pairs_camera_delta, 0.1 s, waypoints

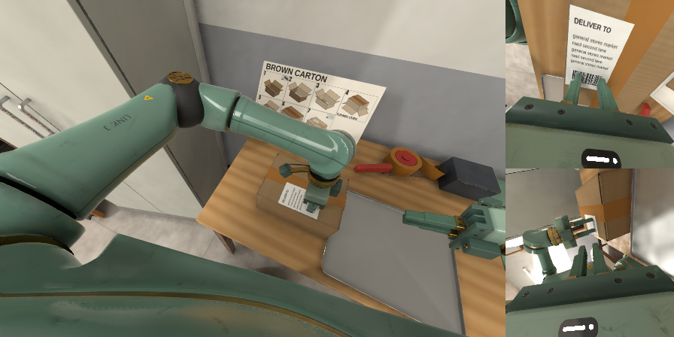R 351 109 388, -84 -12 53, 34 65 68, 12. L 174 92 497, 13 60 79, 43 -75 50, 30. Base. Camera 583, 0 -56 -83

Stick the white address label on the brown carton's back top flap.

R: position x=+0 y=+0 z=+0 rotation rx=-0.2 ry=+0.2 rz=+0.2 | L: position x=-1 y=-3 z=-4 rotation rx=+0.0 ry=+0.1 rz=-0.1 grip=+1 | base forward=+0 left=+0 turn_left=+0.0
